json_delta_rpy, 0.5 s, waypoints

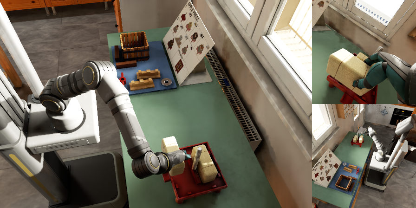R 451 -303 172, 8 30 -95, 99 6 11, 47, tips 12 8 105, 18 68 105, 4 68 105. Base. Camera 289 -677 987, 14 61 -78, 98 -22 1

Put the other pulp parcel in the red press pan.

{"arm": {"position": {"x": 26.2, "y": -43.5, "z": -4.3}, "rotation": {"roll": 0.0, "pitch": -0.1, "yaw": -0.2}, "grip": 0.39, "thumb": {"thumb_x": 3.7, "thumb_y": 36.0, "thumb_z": -9.9}, "index": {"index_x": -0.7, "index_y": -22.4, "index_z": -5.0}, "middle": {"middle_x": 0.4, "middle_y": -12.6, "middle_z": -2.3}}, "base": {"forward": 0.0, "left": -0.1, "turn_left": 0.0}}
